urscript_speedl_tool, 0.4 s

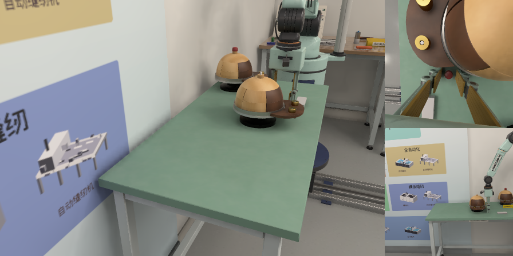R 355 486 1211, 0 100 0, -89 0 45, 45. Base. Camera 512, -1 43 90, 100 2 0

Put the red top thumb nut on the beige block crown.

speedl(in_tool([0.000, 0.000, 0.000, 0.00, 0.00, 0.00]), a=5)
rq_move(246)
set_base([0.000, 0.000, 0.000])
